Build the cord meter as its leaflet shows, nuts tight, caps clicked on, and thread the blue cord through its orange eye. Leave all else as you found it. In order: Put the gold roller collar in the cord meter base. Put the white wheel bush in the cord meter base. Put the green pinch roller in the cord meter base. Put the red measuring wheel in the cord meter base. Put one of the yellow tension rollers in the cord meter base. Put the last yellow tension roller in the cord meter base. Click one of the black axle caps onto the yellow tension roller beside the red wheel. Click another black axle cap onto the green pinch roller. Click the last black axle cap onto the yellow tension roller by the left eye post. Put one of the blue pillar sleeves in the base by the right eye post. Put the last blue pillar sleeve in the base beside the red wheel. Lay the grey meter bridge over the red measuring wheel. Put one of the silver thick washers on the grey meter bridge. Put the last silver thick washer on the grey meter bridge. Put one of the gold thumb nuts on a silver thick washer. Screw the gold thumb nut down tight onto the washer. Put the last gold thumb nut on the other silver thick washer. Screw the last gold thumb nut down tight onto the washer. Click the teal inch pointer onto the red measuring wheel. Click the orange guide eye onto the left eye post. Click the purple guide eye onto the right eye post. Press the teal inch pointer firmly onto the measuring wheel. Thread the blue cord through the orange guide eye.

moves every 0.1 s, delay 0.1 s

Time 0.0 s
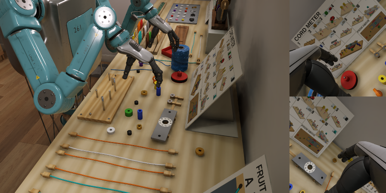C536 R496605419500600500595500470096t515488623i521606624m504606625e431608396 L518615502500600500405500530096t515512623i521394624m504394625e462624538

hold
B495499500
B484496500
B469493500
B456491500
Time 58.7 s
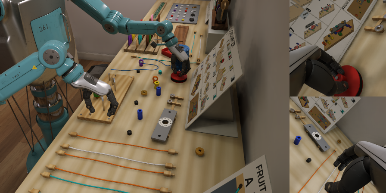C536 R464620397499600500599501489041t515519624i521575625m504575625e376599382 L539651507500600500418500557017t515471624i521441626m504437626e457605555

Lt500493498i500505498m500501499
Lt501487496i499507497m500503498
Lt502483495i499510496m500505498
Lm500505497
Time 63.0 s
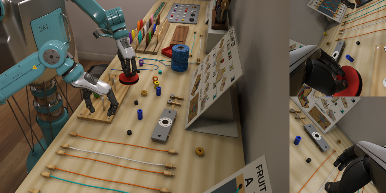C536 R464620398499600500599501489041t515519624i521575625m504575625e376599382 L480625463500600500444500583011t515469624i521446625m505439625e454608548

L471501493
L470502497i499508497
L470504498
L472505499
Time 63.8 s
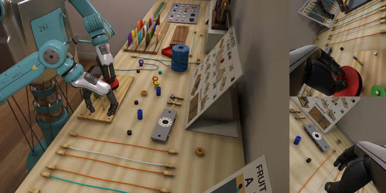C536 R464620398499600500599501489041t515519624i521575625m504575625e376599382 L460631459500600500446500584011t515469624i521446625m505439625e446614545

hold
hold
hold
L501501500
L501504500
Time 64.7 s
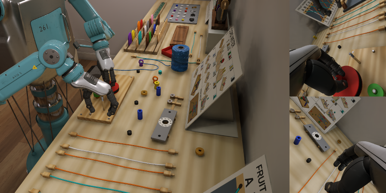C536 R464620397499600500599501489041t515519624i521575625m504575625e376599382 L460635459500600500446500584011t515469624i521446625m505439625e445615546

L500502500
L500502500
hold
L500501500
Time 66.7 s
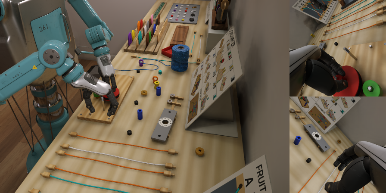C536 R464620398499600500599501489041t515519624i521575625m504575625e376599382 L460642459500600500446500584011t516468624i522446625m505439625e442617548

L500505500
L500503500
hold
L500501500
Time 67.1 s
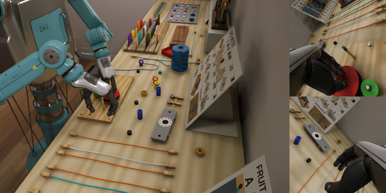C536 R464620397499600500599501489041t515519624i521575625m504575625e376599382 L460644459500600500446500584011t516468624i522446625m505439625e442618549

Lt501485495m500508496
L501501500
L501502500
hold
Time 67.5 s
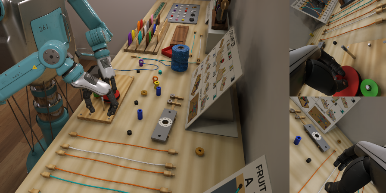C536 R464620397499600500599500489041t515519624i521575625m504575625e376599382 L460644459500600500446500584010t516468624i522446625m504439625e442618549

L500502500
hold
L500502500t499486496i499505499
hold
L500500500
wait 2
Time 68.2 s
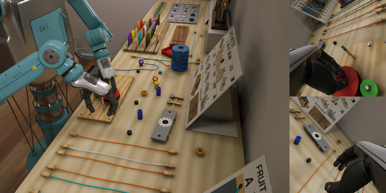C536 R464620397499600500599501489041t515519624i521575625m504575625e376599382 L460644459500600500446500584009t517467624i521447625m504440624e442618549

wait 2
Lt498486495
Lt498489496i500504498m500506498
Lt499496499i500501499m500502499
Lt500501500i500499500m500499500
Lt500501500i500499500
Lt500501500i500498500m500498500
Lt500502500i500497500m500498500
Lt500505500i500493500m500495500
Lt499506500i500489500
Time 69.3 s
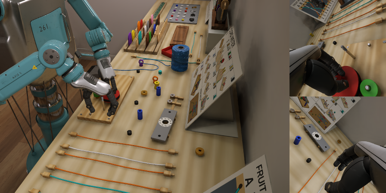C536 R464620397499600500599500489041t515519624i521575625m504575625e376599382 L460644459500600500446500584014t517470624i521444625m504437625e442618549

Lt498504500m500498500
Lt499500500
Lt499501500i500496500m500498500
Lt499502500i500496500m500497500
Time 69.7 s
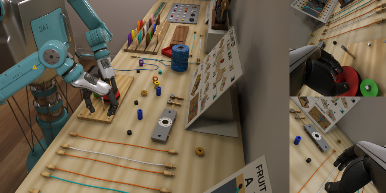C536 R464620397499600500599501489041t515519624i521575625m504575625e376599382 L460644459500600500446500584026t516474624i521434625m504433625e442618549

L500499501
hold
hold
hold
L501494500
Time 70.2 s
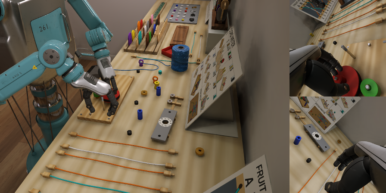C536 R464620398499600500599500489041t515519624i521575625m504575625e376599382 L460644459500600500446500584031t515476624i522430625m504431625e442618549

L501488500
L500480499
L499476500
L502474502500499500500
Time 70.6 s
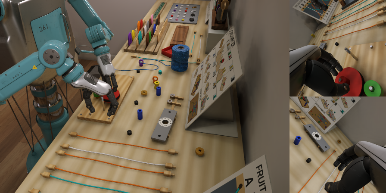C536 R464620398499600500599501489041t515519624i521575625m504575625e376599382 L460639459500600500446500584031t515476624i522430625m504430625e443617548

L508476504500497500500t500501500i500499500m500498500
L516485509501493500500
L523493513501490500500t500502500i500498500m500498500
L528499516500488500500
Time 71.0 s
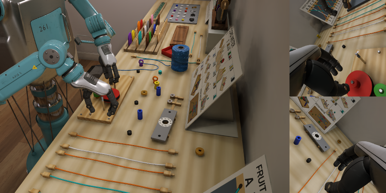C536 R464620397499600500599500489041t515519624i521575625m504575625e376599382 L463630461500600500442500582033t515477624i522429625m504429625e446614546

L529501516500487500500t500503500i500498500m500498500
L529501516500487500500
L529501516500487500500t500502500i500498500m500498500e509494510
L530501517500487500500e510493511
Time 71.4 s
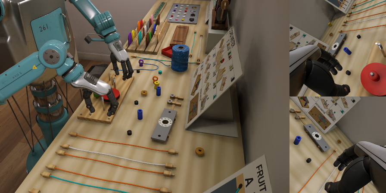C536 R464620398499600500599500489041t515519624i521575625m504575625e376599382 L475630468500600500428500570037t515479624i522427625m504427625e448613550

L530501517500487500500e507494508
L530501516500487500500
L530501516500487500500
L529502516501488499500
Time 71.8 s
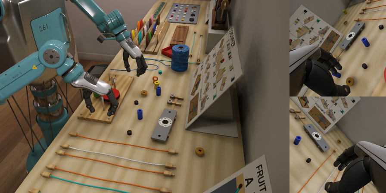C536 R464620397500600500599500489041t515519624i521575625m504575625e376599382 L488630475499600500416500554039t515480624i522426625m504426625e451611553

L529504515501488499500
L530507514500490500500
L530510513500491500500
L528513511500493499500
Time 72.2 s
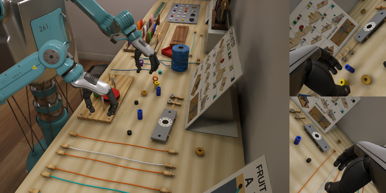C536 R464620397499600500599501489041t515519624i521575625m504575625e376599382 L500632482499600500408499539039t515480624i522426625m504426625e452610555

L525515509500494499500
L516518505500496500500
L507519502
L502517501
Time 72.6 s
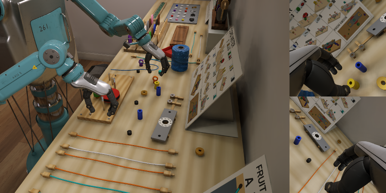C536 R464620398499600500599501489041t515519624i521575625m504575625e376599382 L510638486499600500405499531039t515480624i522426625m504426625e453609555

L501512500
L500506500
hold
hold
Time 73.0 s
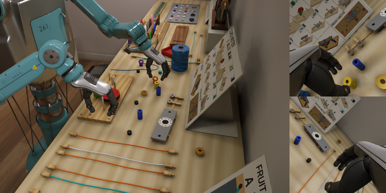C536 R464620398499600500599501489041t515519624i521575625m504575625e376599382 L511644486499600500405499531039t515480624i522426625m504426625e452610555

L500502500
L500505499
L500507499
L500509499
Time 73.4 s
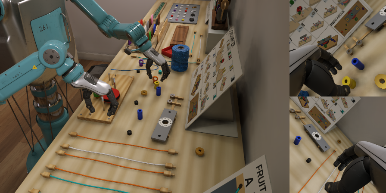C536 R464620398499600500599501489041t515519624i521575625m504575625e376599382 L511645486499600500405499531039t515480624i522426625m504426625e451611555

L500510499
L500511500
L500512500
L500512500
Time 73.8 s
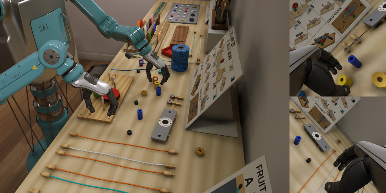C536 R464620397499600500599501489041t515519624i521575625m504575625e376599382 L511650486500600500405499531039t515480624i522426625m504426625e450612555

L500510500
L500508499
L500506500
L500504500
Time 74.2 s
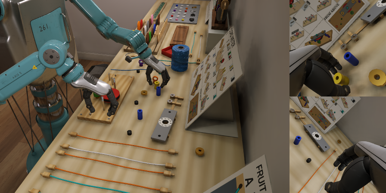C536 R464620397499600500599501489041t515519624i521575625m504575625e376599382 L511654485499600500405499531039t515480624i522426625m504426625e449613554

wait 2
L500500500
hold
Lt500498500i500502500m500502500
Lt500495500i500504500m500504500
Lm500504500
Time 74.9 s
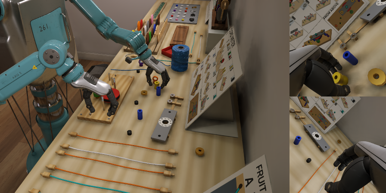C536 R464620397499600500599501489041t515519624i521575625m504575625e376599382 L511654485500600500405499531037t515479624i522427625m504427625e449613554

Lt500496500i500504500m500504500
Lt500497500i500504500m500504500
Lt500497500i500504500m500504500
Lt500497500i500504500m500504500
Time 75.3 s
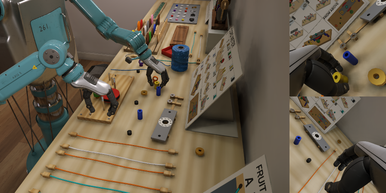C536 R464620397499600500599501489041t515519624i521575625m504575625e376599382 L511654485500600500405499531027t515474624i522432625m504432625e449613554

Lt500497500i500504500m500504500
Lt500497500i500504500m500504500
Lt500497500i500504500m500504500
Lt500501500i500504500m500499500
